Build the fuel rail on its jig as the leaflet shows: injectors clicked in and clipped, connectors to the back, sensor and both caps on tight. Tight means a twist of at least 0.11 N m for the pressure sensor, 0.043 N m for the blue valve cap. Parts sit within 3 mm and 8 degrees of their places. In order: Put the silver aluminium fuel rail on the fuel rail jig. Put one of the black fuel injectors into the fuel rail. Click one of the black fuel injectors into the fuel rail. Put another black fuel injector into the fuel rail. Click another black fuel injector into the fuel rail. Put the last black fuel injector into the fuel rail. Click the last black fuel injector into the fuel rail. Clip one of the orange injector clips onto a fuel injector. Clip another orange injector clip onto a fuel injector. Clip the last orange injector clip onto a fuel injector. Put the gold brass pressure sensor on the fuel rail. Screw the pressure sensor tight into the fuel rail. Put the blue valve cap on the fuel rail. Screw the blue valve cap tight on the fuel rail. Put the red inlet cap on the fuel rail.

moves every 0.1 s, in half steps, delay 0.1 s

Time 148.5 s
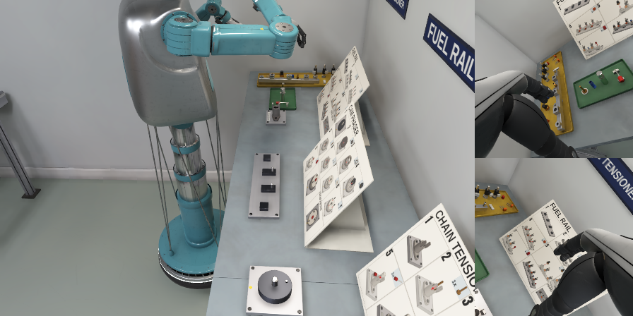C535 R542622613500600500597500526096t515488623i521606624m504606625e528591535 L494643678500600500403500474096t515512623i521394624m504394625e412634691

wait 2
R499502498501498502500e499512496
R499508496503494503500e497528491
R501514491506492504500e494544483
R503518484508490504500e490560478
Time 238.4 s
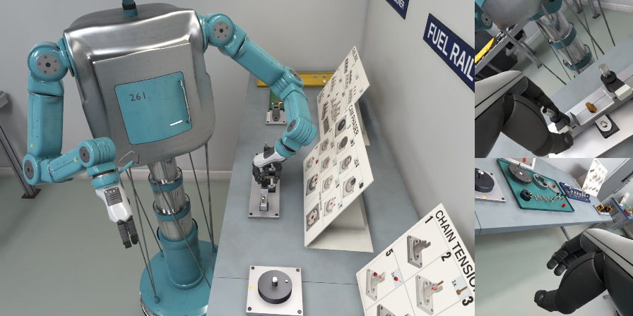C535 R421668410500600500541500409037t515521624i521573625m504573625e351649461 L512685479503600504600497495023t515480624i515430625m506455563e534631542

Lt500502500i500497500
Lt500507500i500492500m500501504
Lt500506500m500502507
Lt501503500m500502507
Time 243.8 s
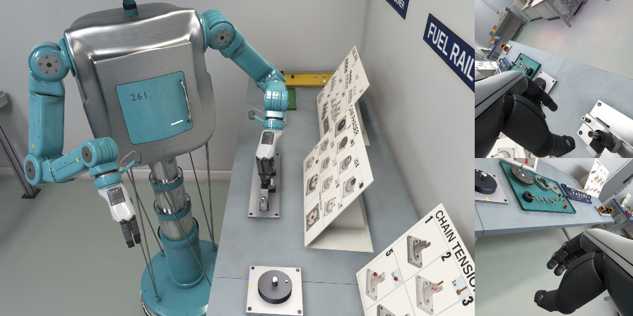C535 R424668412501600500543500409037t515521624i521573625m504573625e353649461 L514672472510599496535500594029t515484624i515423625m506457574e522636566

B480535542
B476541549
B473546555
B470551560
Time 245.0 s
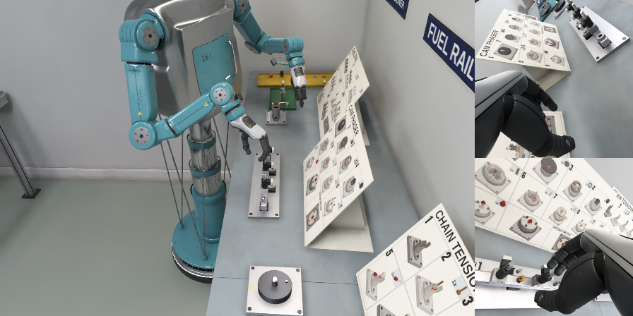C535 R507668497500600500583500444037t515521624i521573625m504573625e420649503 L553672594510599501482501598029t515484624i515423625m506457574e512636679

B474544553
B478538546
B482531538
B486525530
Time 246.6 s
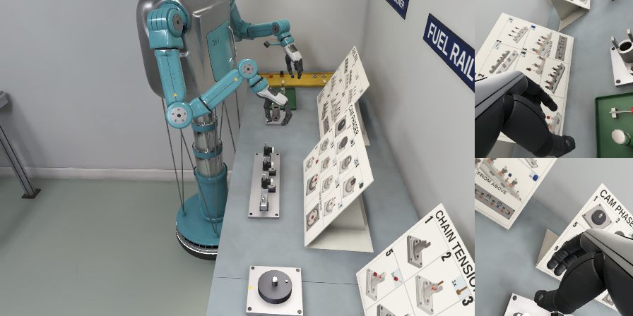C535 R526668545500600500593500464037t515521624i521573625m504573625e441649531 L559672658510599506444501583029t515484624i515423625m506457574e490636723

L582500558503460497500
L580500559503460497500
L580500559503458497500
L581500556503458497500e536512470
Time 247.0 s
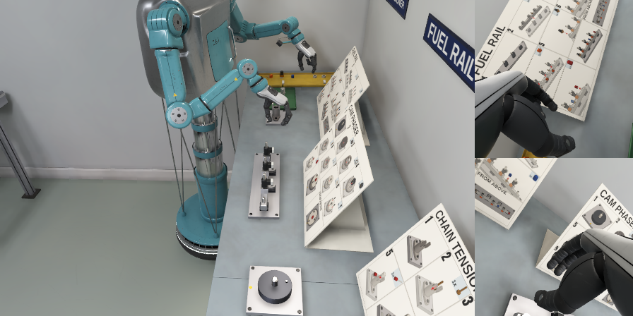C535 R526668545500600500593500464037t515521624i521573625m504573625e441649531 L576672671509599511423500563029t515484624i515423625m506457574e495637720

L581500556504460499500e542508468
L582500558504460499500
L582500558506460498500
L580506557506460498500
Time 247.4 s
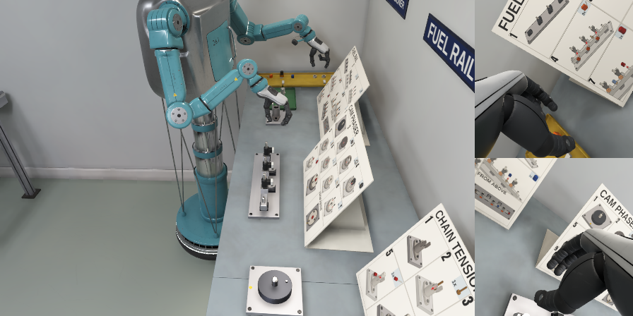C535 R526667545500600500593500464037t515521624i521573625m504573625e441649531 L595672685505599515406500535029t515484624i515423625m506457574e507638713

L579514555506458498500
L579526555504458499500
L574536552504460499500
L559548541504468499500
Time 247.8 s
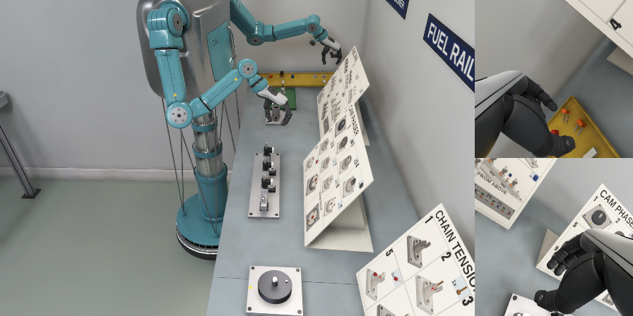C535 R526668545500600500593500464037t515521624i521573625m504573625e441649531 L611676696500598518400499505029t515484624i515423625m506457574e519636704

L542554530505474496500
L524550515503484497500
L510538505502492499500
L503520501502498499500
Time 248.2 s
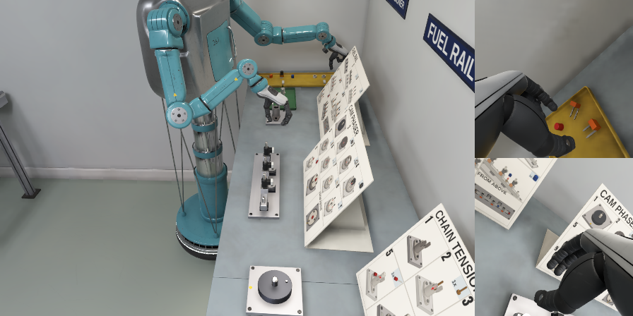C535 R526668545500600500593500464037t515521624i521573625m504573625e441649531 L619685702497598520401500489029t515484624i515423625m506457574e524635699

hold
hold
hold
hold
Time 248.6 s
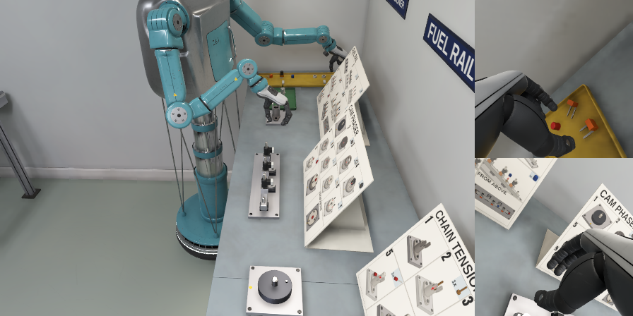C535 R526668545500600500593500464037t515521624i521573625m504573625e441649531 L619687702498598521401500488029t515484624i515423625m506457574e524635698

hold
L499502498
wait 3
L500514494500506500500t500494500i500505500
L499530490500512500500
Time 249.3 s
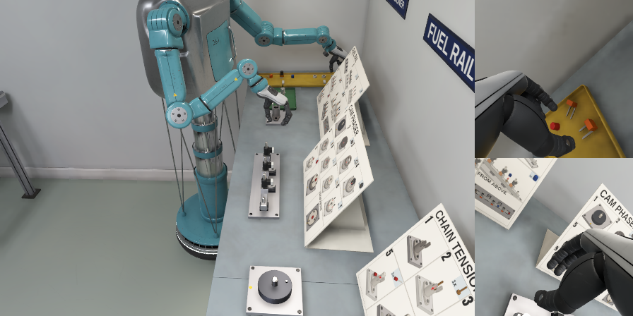C535 R526668545500600500593500464037t515521624i521573625m504573625e441649531 L619688702498598521401500489029t515484624i515423625m506457574e524635697

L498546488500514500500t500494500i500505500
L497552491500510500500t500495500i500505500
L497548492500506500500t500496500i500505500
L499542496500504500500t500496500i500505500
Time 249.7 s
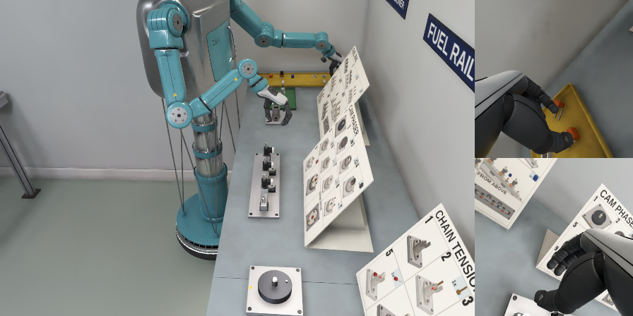C535 R526668545500600500593500464037t515521624i521573625m504573625e441649531 L618697699499598521400500497019t515477625i516429625m506457574e524636695

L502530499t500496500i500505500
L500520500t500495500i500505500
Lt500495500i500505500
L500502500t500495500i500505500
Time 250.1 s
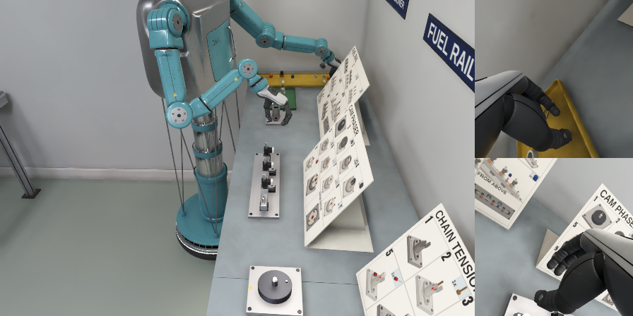C535 R526668545500600500593500464037t515521624i521573625m504573625e441649531 L618703699499598521400500498012t515473625i516434626m506457574e525636694

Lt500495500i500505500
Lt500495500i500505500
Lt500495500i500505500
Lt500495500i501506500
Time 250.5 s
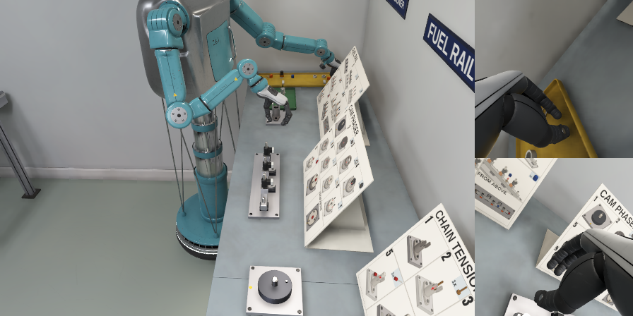C535 R526668545500600500593500464037t515521624i521573625m504573625e441649531 L618703699499598521400500498003t515466625i516441626m506457574e525636694

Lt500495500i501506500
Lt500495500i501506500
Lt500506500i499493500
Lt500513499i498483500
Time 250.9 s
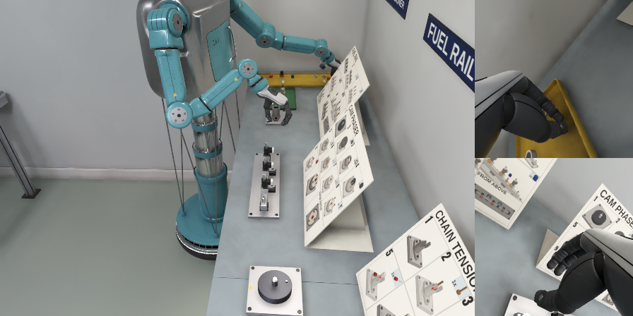C535 R526668545500600500593500464037t515521624i521573625m504573625e441649531 L618703699499598521400500498000t515461625i517447626m506457574e525636694

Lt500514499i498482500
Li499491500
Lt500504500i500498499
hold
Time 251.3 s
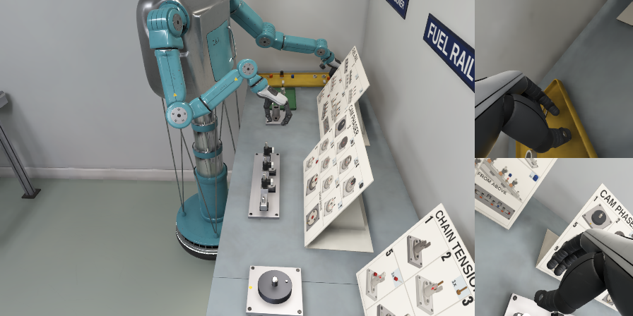C535 R526668545500600500593500464037t515521624i521573625m504573625e441649531 L618703699499598521400500498015t515474624i515431626m506457574e525636694

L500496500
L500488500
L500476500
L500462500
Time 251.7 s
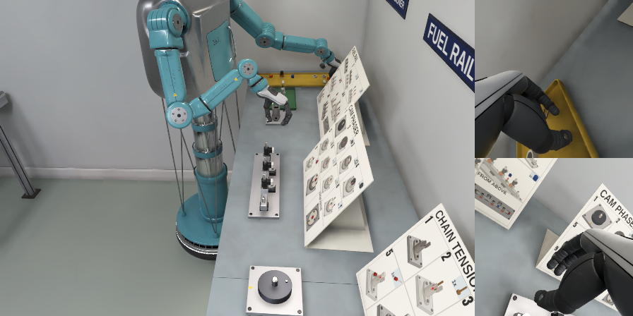C535 R526668545500600500593500464037t515521624i521573625m504573625e441649531 L618702699499598521400500498016t515475624i515432625m506457574e525636694

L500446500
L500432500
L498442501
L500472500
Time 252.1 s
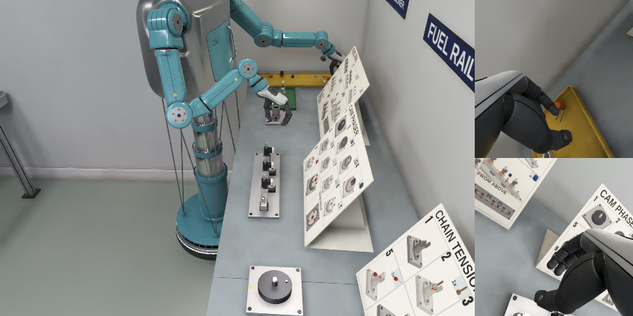C535 R526668545500600500593500464037t515521624i521573625m504573625e441649531 L618690699500598521400500498016t515475624i515432625m506457574e523636699

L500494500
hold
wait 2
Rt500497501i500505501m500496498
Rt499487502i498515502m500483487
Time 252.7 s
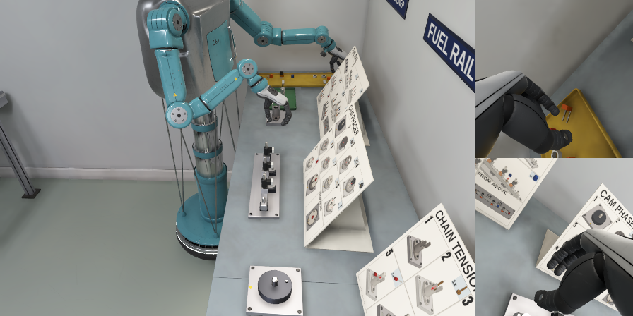C535 R526668545500600500593500464037t515521624i521573625m504573625e441649531 L618688699499598521400500498016t515475624i515432625m506457574e523636699

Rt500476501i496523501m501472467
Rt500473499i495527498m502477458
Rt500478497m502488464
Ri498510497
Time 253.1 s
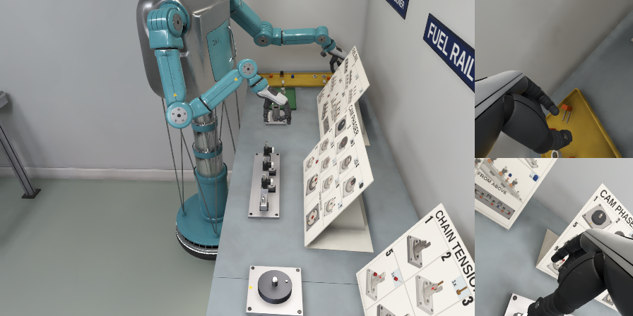C535 R526668545500600500593500464061t515496625i517600626m506544588e441649531 L618688699499598521400500498016t515475624i515432625m506457574e523636699

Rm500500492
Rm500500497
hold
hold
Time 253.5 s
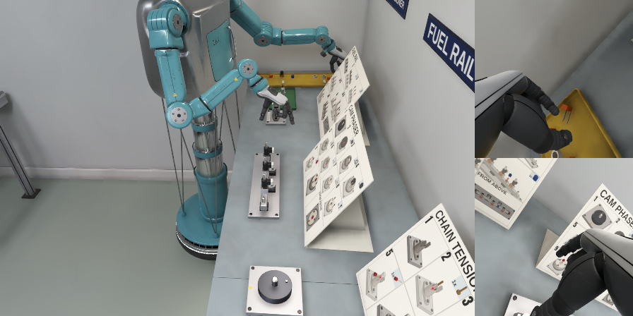C535 R526668545500600500593500464072t515488623i516606624m506543574e441649531 L618688699499598521400500498016t515475624i515432625m506457574e523636699

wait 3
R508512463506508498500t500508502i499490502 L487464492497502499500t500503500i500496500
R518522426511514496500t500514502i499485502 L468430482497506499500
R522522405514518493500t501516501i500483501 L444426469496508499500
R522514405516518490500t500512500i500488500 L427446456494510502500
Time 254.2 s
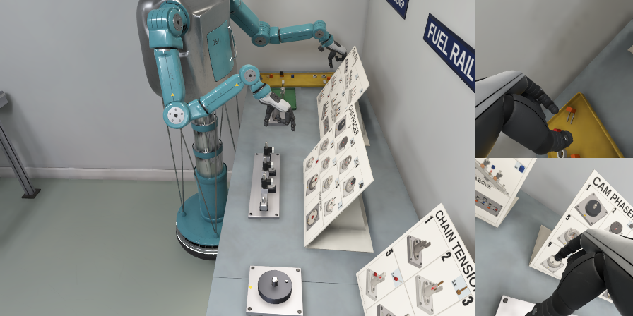C535 R529670536502600506591501458057t515497625i515594625m506543574e439649529 L614679697501598520400501501020t515478624i515428625m506457574e520637702

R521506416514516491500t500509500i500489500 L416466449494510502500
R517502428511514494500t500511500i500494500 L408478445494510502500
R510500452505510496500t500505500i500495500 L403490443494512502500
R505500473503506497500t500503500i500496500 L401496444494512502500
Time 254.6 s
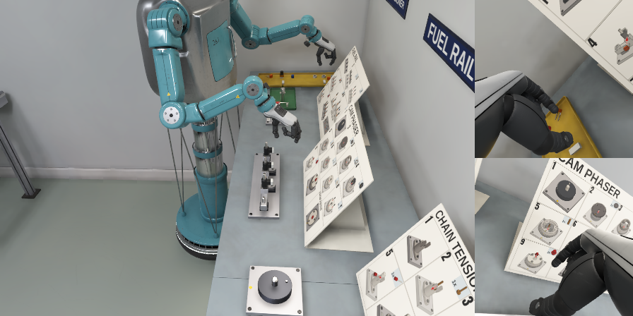C535 R533672519508599515586501448036t515512625i515582625m506543574e438646524 L594672684502599515400501510021t515478624i515428625m506457574e505642708

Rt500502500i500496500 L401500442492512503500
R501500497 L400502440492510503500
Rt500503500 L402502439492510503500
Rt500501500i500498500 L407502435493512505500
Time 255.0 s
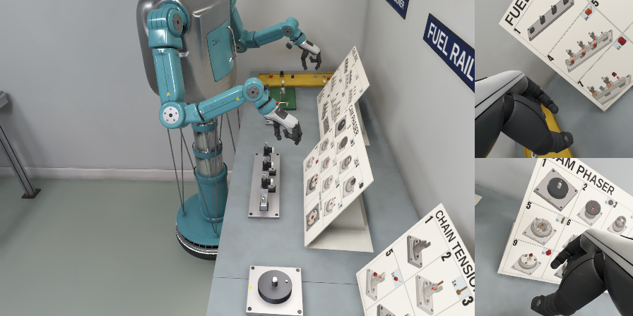C535 R534672517509598515585500447032t515513625i515578625m506543574e438646524 L574672672503599510402501517021t515478624i515428625m506457574e491646709

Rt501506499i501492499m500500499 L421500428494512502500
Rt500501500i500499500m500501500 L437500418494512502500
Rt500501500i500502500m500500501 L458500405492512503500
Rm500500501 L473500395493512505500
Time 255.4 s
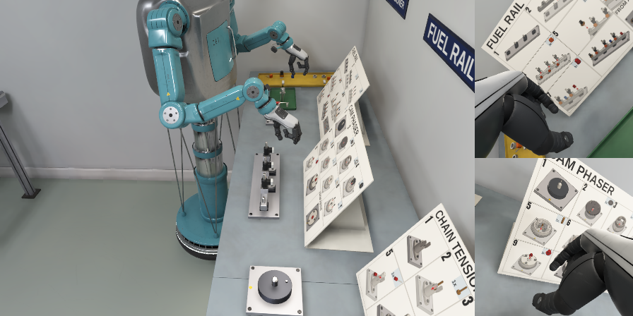C535 R534672517509598515585500447029t515516624i515575625m506544574e438646524 L560672655502600506403501526021t515478624i515428625m506457574e485650703

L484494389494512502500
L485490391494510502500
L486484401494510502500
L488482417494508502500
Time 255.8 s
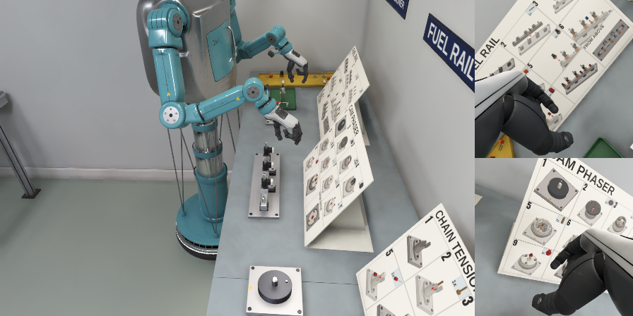C535 R534672517509598515585500447030t515516625i515577625m506544575e438646524 L557670632501600502406500533021t515478624i515428625m506457574e490654688

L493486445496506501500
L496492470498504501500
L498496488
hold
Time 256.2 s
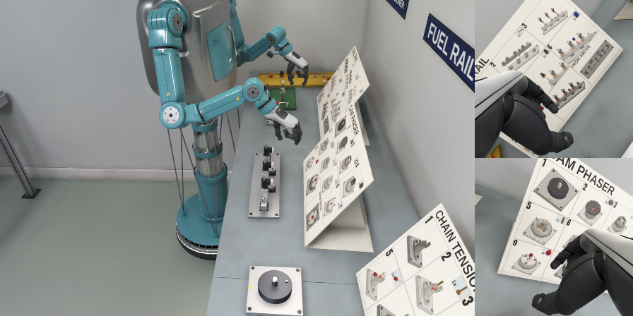C535 R534672517509598515585500447030t515516625i515577625m506544575e438646524 L556668624501600500407500536021t515478624i515428625m506457574e493654682

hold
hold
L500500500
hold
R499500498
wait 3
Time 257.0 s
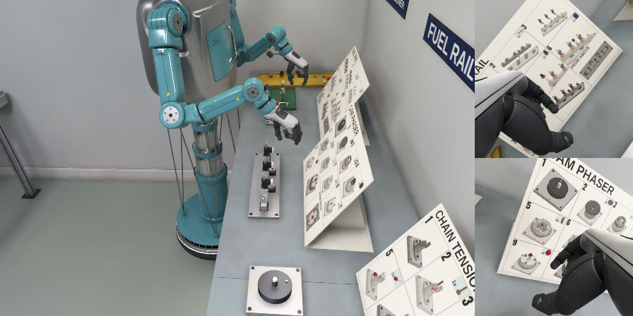C535 R534672517509598515585500447030t515516625i515577625m506544575e438646524 L556668624501600500407500536021t515478624i515428625m506457574e493654682

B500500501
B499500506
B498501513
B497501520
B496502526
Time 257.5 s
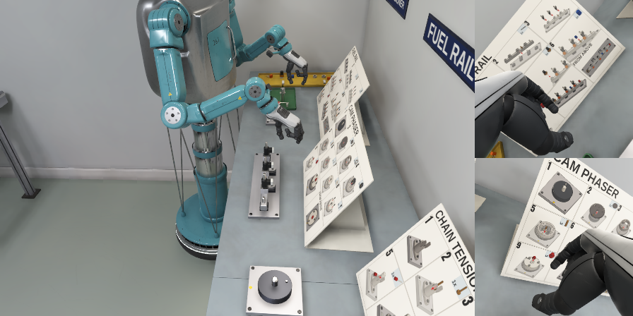C535 R537672521509598515587500450030t515516625i515577625m506544575e441646524 L555668628501600500405500533021t515478624i515428625m506457574e490654684

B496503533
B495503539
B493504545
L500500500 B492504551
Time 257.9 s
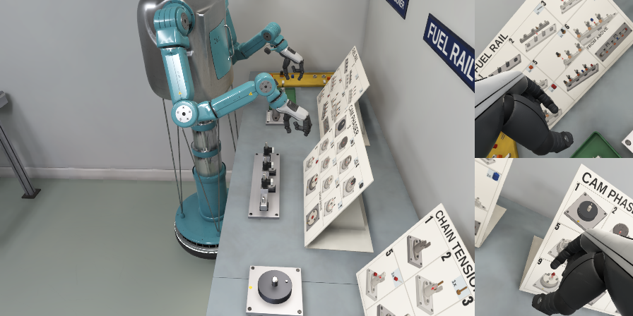C535 R545672532507598516591500459030t515516625i515577625m506544575e448646525 L553668641501600500403500523021t515478624i515428625m506457574e483654689

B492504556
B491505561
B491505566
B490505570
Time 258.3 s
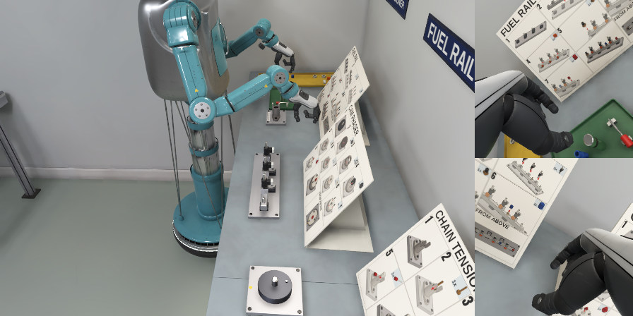C535 R557672556504598517598500478030t515516625i515577625m506544575e465646531 L543668665501600500400500503021t515478624i515428625m506457574e464654699

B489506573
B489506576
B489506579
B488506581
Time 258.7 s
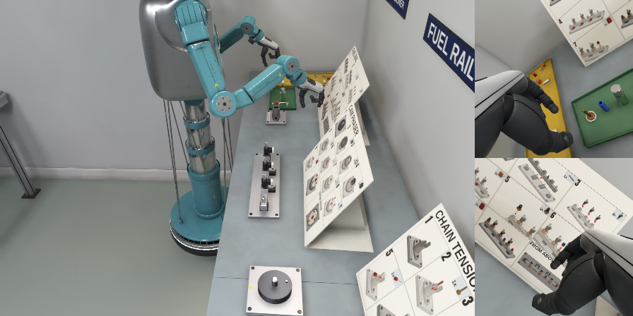C535 R565672583500598518600500499030t515516625i515577625m506544575e478646538 L529668687501600500401501483021t515478624i515428625m506457574e447654703

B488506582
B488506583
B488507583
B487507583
